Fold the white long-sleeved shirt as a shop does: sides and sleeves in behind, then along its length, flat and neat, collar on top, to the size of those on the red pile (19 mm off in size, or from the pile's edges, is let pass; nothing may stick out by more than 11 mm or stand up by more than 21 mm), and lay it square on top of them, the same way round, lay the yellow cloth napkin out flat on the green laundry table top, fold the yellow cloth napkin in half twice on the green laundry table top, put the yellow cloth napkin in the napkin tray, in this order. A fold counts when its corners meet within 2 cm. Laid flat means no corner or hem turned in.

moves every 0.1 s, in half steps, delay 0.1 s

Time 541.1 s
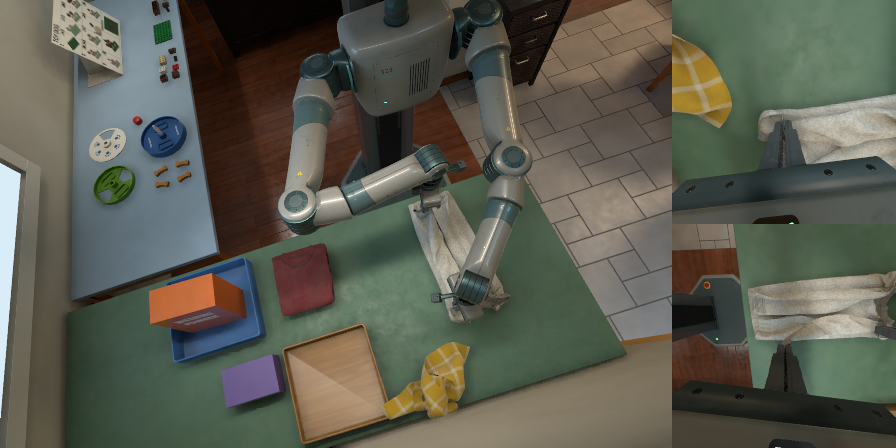C566 R523772370500600500510500401002e442704344 L544807299500600499470501596006e574727379

R475546535
R483548535
R491552536
R493554534
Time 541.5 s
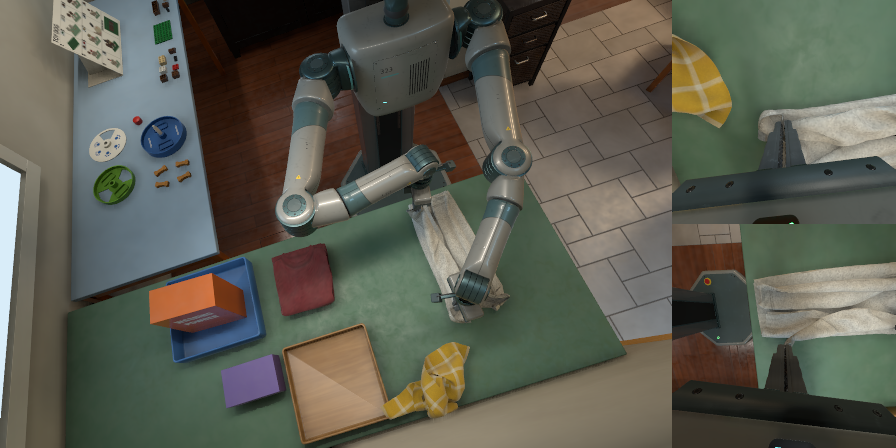C566 R518780375500600500510500400002e440708345 L544807299500600499470501596006e574726379

R495554534
R495552532
R497542526
R497530520
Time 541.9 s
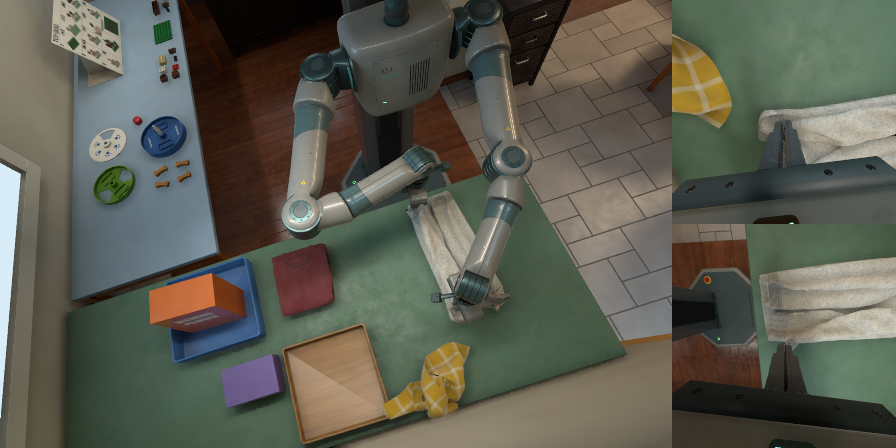C566 R516790381499600500510500400002e441716345 L544807299500600499470501596006e574726379

R498516512
R500506506
hold
hold
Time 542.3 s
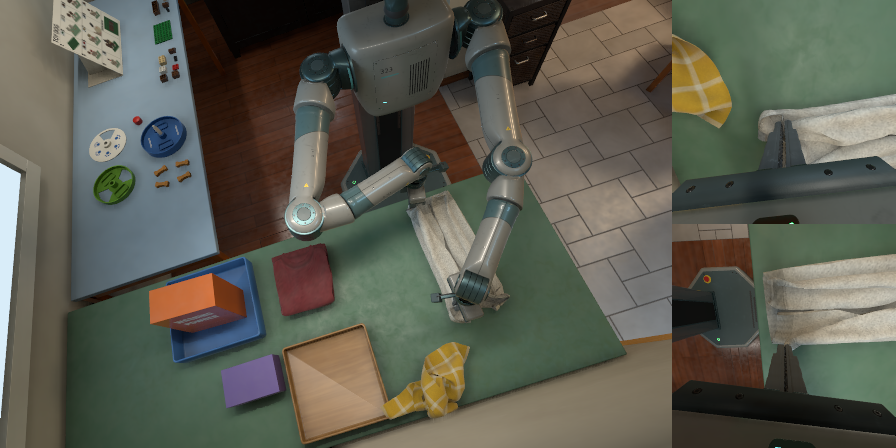C566 R516794383500600500510500400002e441719345 L544807299500600499470501596006e574726379

hold
R500504504
R500512506
R502522510500502500500
R506530512
R511534514500504500500
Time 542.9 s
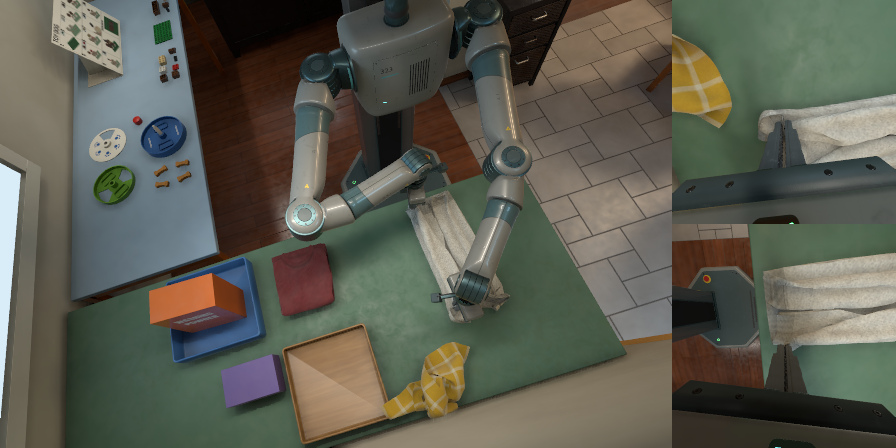C566 R516796384500600500510500400002e441721345 L544807299500600499470501596006e574726379

R515532515500506498500
R522528513500510498500
R526524513500516500500
R532520513500520500500
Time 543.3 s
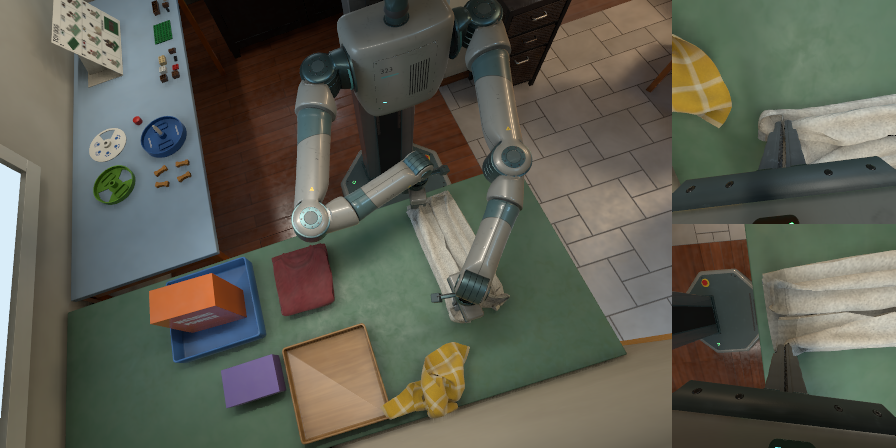C566 R518802386500600501506501400002e444726346 L544807299500600499470501596006e574726379

R538516513500522500500
R540510514500522500500
R542506512500524500500
R540502514500524500500e542508502
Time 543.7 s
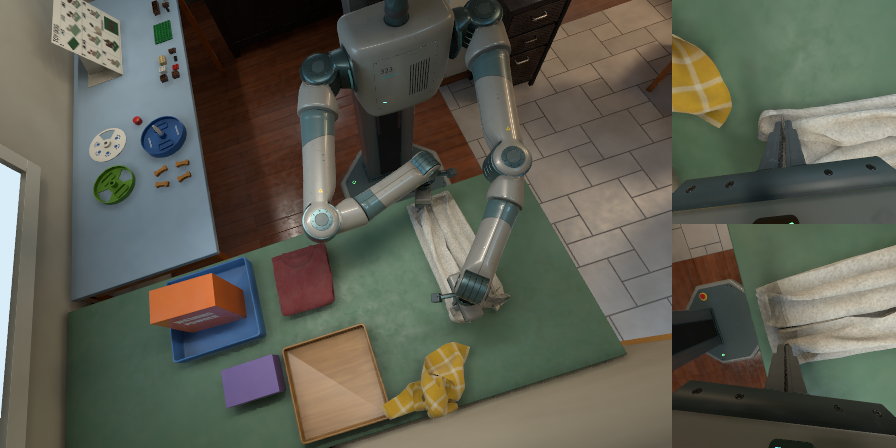C566 R524805387500600501493501400002e451730346 L544807299500600499470501596006e574726379

R538502513498524500500
R530500509498520500500
R520500507500514498500
R510500504500508498500
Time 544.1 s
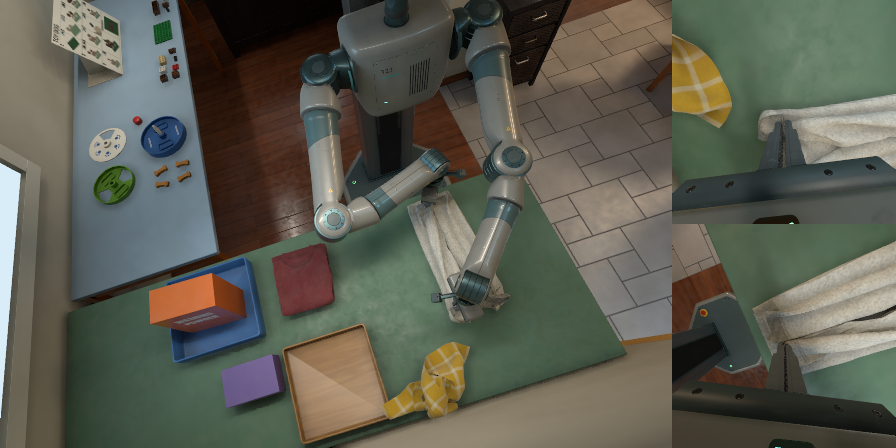C566 R530806389500600500479500402002e458731347 L544807299500600499470501596006e574727379

hold
R502498502500502500500
hold
hold
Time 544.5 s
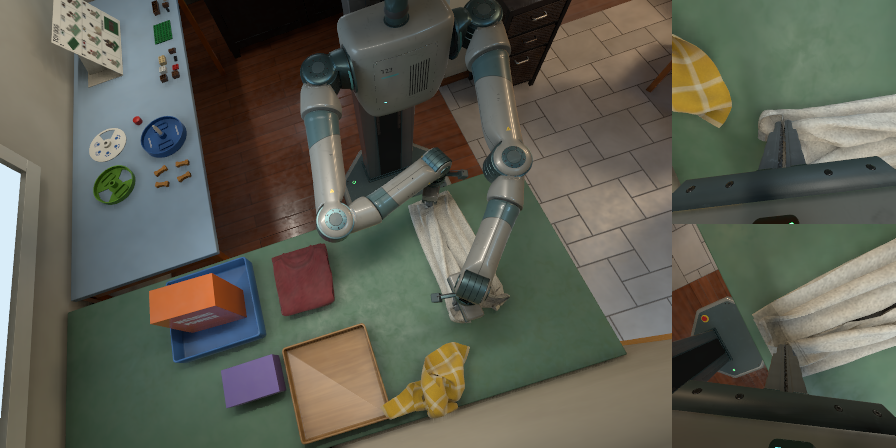C566 R531806389500600501476501403002e459732347 L544807299500600499470501596006e574727379

hold
R500500500500500500514 L500498504500500500503
R500502500500500502510 L500498504500498500510
R500502498 L500498506
R500502498498500502504 L500498506500498500508
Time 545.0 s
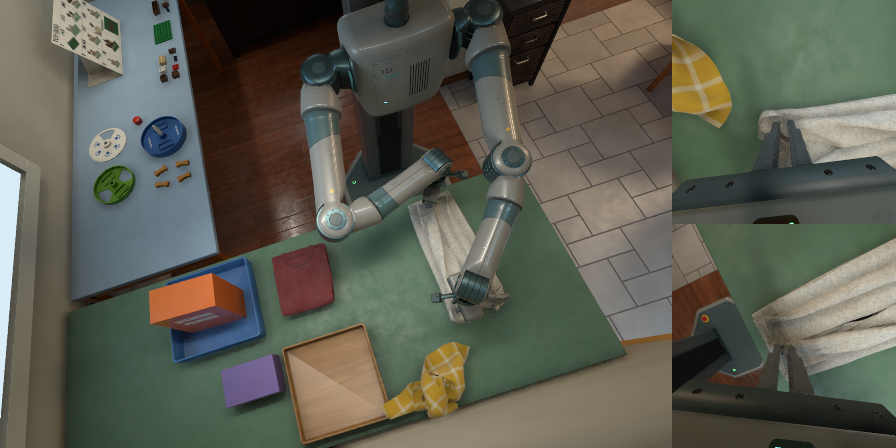C566 R531806389500600501475501403014e459732347 L544807299500600499470501595016e574727379

R500502498
L500496506502500502500
R500500500
hold
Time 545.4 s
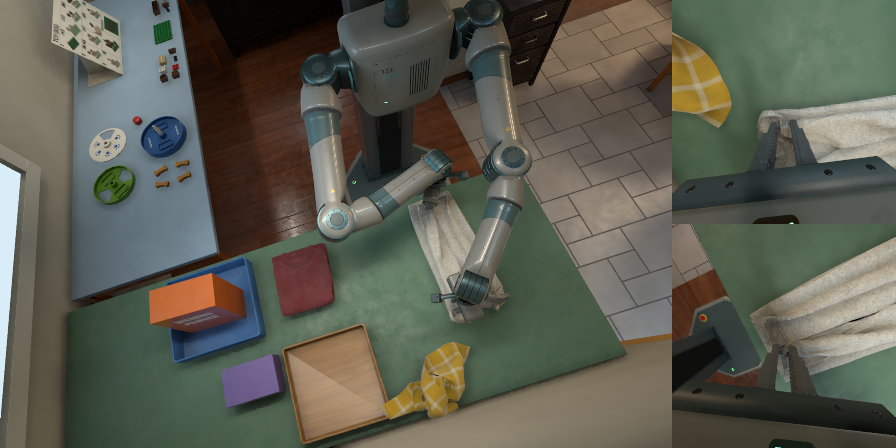C566 R531807389499600500475500403018e459732347 L544807299500600500469500595024e574727379

hold
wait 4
L502498506
hold
hold
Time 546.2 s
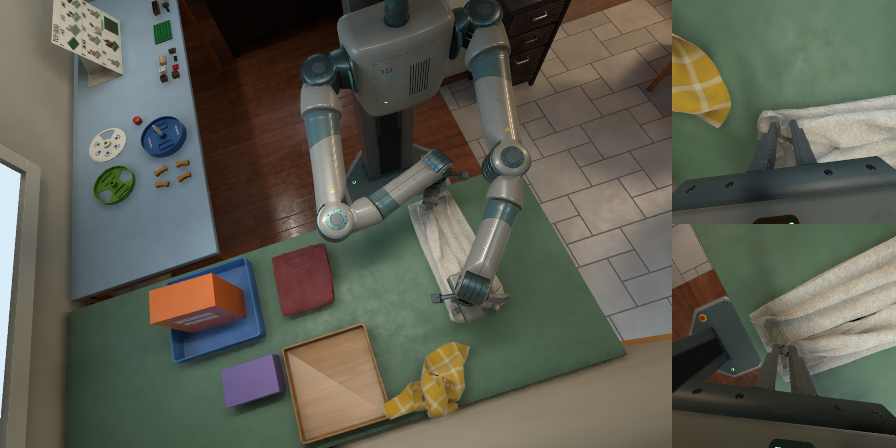C566 R531807388499600500475500403018e459732347 L544807300500600500470500595024e573727379

hold
hold
R500488504 L500484504
R500476504500500500505 L500468506498500500505
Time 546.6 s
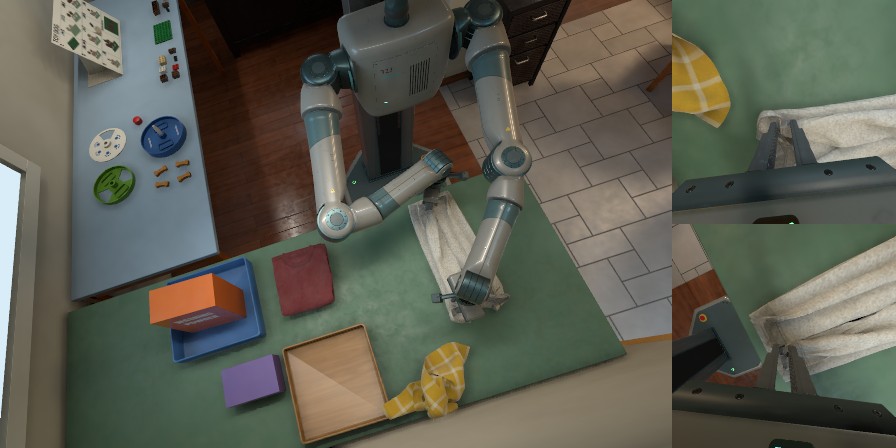C566 R531807388499600500475500403018e459732347 L544807300500600500470500595024e574727379

R502456504500500498500 L500440506498500498500
R502440504500498498517 L500422508498500498520e520456495
R502426502500486498500 L500408506
R502418496500472500522 L502406508500500500520
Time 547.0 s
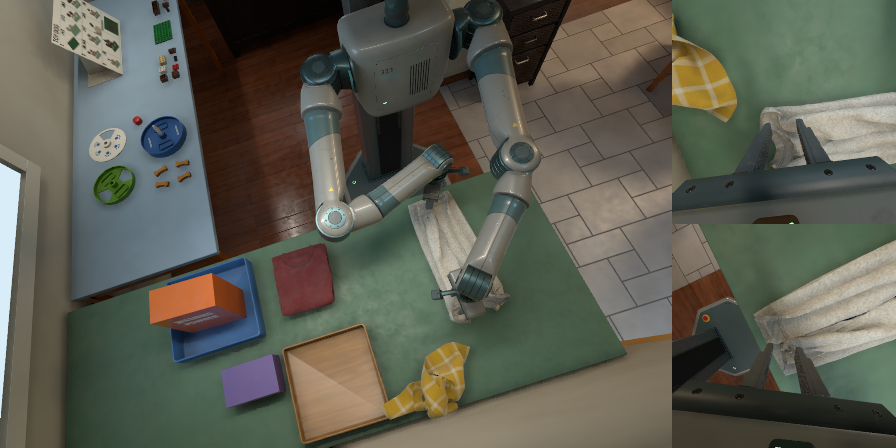C566 R532799389500600500476500403040e459729346 L544797300501600499470501595045e578722379

R505414484500462500500 L504406510
R507410472500458502521 L506408512500500502520
R510408460500458502500 L511412514
R514406450500458500520 L515416515500500500518
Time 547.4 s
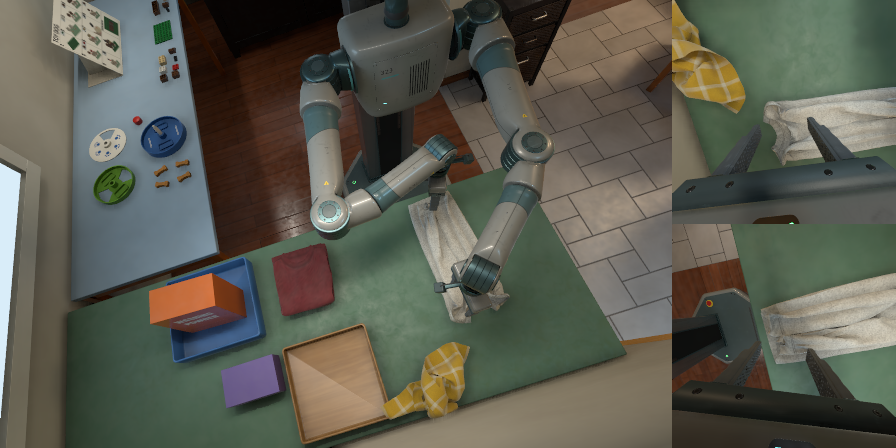C566 R532784385500600500498500400083e459718344 L545781301500600499470501595085e582713378

R518404445500458500500 L517422517
R520404441500462500507 L517430517502500500506e514458503
R518422451500470500500 L511446514
R513444466500478500500 L510464512
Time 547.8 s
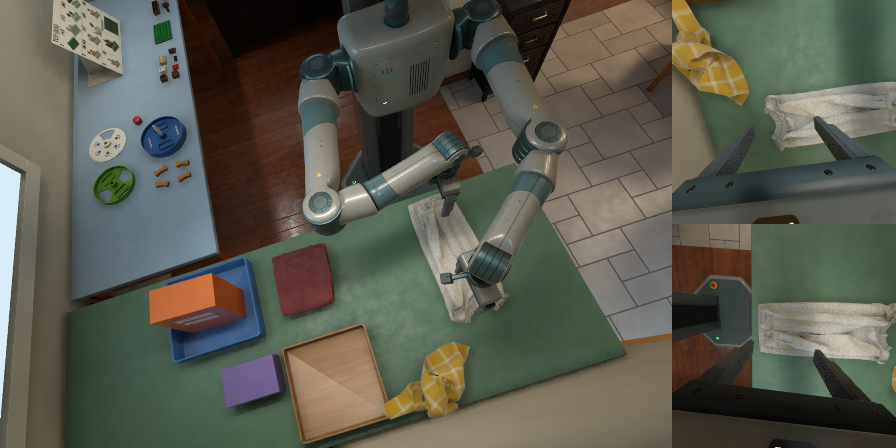C566 R536768375500600500523500403111e457706344 L548768303500600499470501595110e588706379

R507470482 L504484508
hold
L500496504
hold
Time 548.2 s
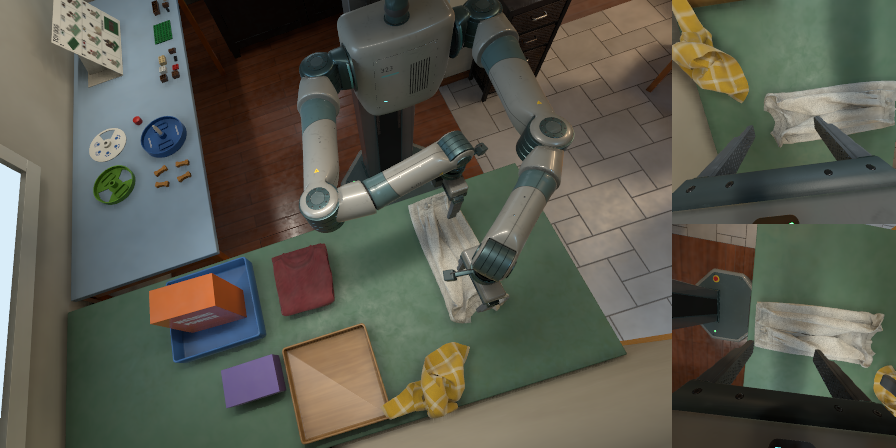C566 R537763372500600501530501405111e457701344 L548765304500600499469501595110e589703379

hold
hold
R494504502498500500495 L509498516500500500496
R486512501498500500482 L521500533500500500483
R472524501 L538502559
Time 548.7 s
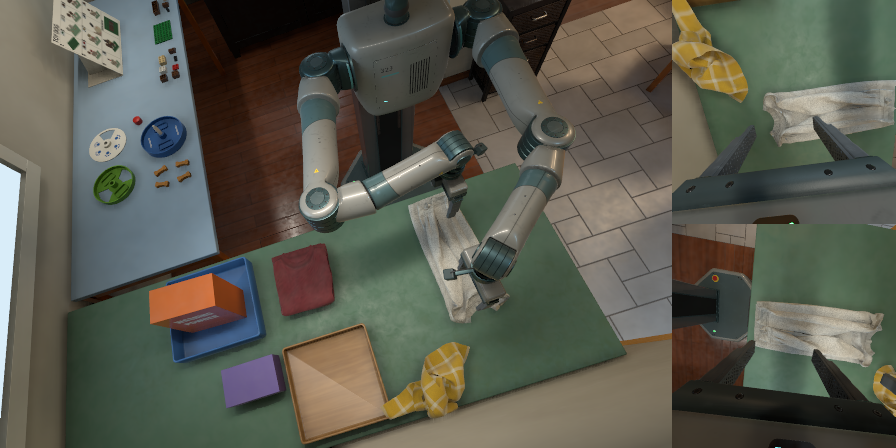C566 R536763372500600500530500404094e457701344 L549765305500600500469501595094e590703380

R460536500500500500486 L553502580500500500486
R452542500 L560504596
R450544502500498500486 L560508602500500500486
R452546502 L554512604e604514550
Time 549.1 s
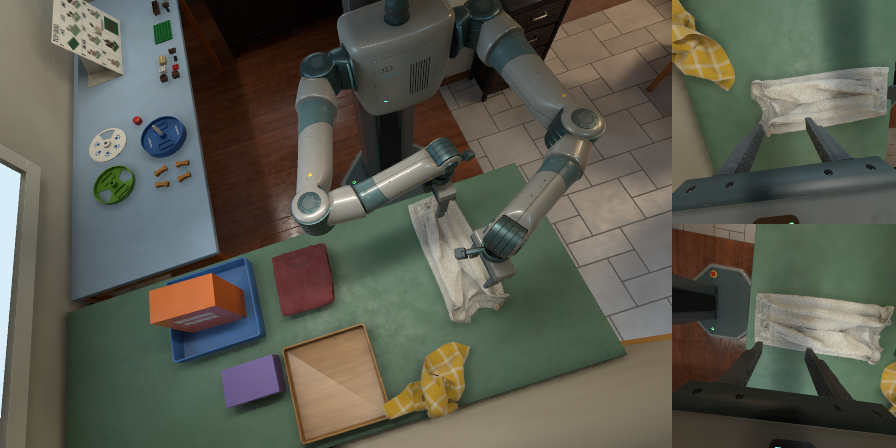C566 R529769371501600500530500405066e450705344 L558766319501600498470502595066e607705385

R458548500500500502486 L546516602502500500486
R470546501 L530520601
R478544499500500502491 L516522601504502500490
R486542503 L498526602
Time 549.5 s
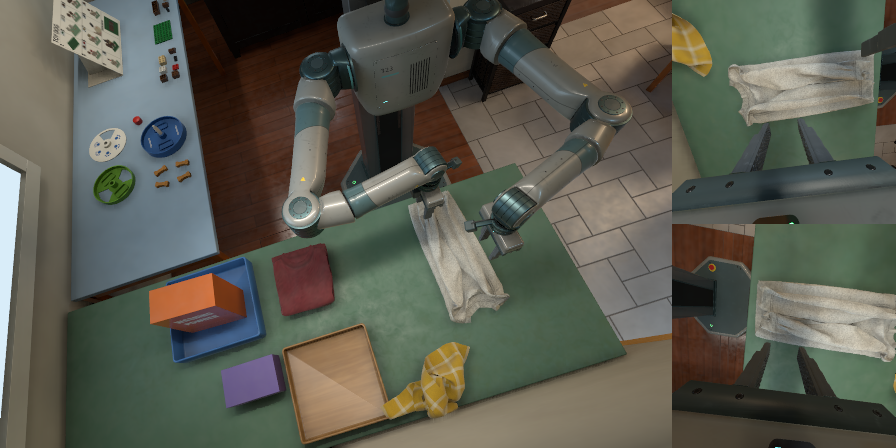C566 R523778371500600500530500405042e443711344 L565769336501600498470502595041e625707394

R490538506498500500490 L486528604502500500491
R492536508 L476532607e531524525
R494532506500500500491 L472538611502500502491
R494530506 L470548615
